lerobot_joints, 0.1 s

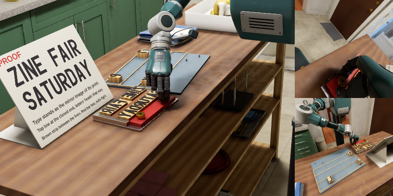R joints 84 39 -118 112 107 -36 -58, 360 -6 36, 0 0 -100, -37 93 0, 30, tips 15 24 125, 24 69 125, 6 70 125, -10 40 66, -21 39 59. Torso joints 783. Base. Camera -291 1236 664, 45 -79 -41, -88 -48 -5
{"j1.pos": 84.0, "j2.pos": 39.2, "j3.pos": -118.3, "j4.pos": 111.6, "j5.pos": 107.1, "j6.pos": -35.5, "j7.pos": -57.5, "grip.pos": 32, "thumb_x.pos": 14.6, "thumb_y.pos": 24.0, "thumb_z.pos": 124.6, "index_x.pos": 23.8, "index_y.pos": 69.1, "index_z.pos": 125.1, "middle_x.pos": 6.1, "middle_y.pos": 69.5, "middle_z.pos": 125.3, "ring_x.pos": -9.9, "ring_y.pos": 40.0, "ring_z.pos": 66.1, "little_x.pos": -20.9, "little_y.pos": 39.5, "little_z.pos": 59.2, "t1.pos": 782.8, "forward.pos": 0.0, "left.pos": 0.0, "turn_left.pos": 0.0}

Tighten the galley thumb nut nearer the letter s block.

{"j1.pos": 83.5, "j2.pos": 39.1, "j3.pos": -117.6, "j4.pos": 111.1, "j5.pos": 108.0, "j6.pos": -36.8, "j7.pos": -59.7, "grip.pos": 31, "thumb_x.pos": 14.7, "thumb_y.pos": 24.1, "thumb_z.pos": 124.6, "index_x.pos": 23.8, "index_y.pos": 69.2, "index_z.pos": 125.1, "middle_x.pos": 6.1, "middle_y.pos": 69.4, "middle_z.pos": 125.3, "ring_x.pos": -10.0, "ring_y.pos": 39.9, "ring_z.pos": 66.1, "little_x.pos": -20.7, "little_y.pos": 39.5, "little_z.pos": 59.3, "t1.pos": 782.8, "forward.pos": 0.0, "left.pos": -0.1, "turn_left.pos": 0.0}
